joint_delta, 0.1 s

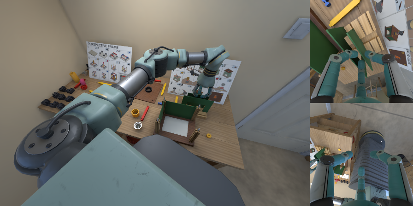R joints 4 124 -8 108 -68 89 -19, 336 -428 322, 0 29 -96, -100 0 0, 49, tips 0 -33 147, 28 16 147, -28 16 146. L joints 89 12 -90 60 -126 108 32, 614 76 140, -1 0 -100, 95 32 -1, 20, tips 0 18 147, 15 -9 146, -16 -9 146. Torso joints 329. Base. Head 35 50. Camera 89 42 599, 52 37 -77, 57 -82 0

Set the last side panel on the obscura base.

R501500500500500500500501t500501500i500500500m500500500 L489501500501497490506501t500500500i500500500m500500500 B500500500
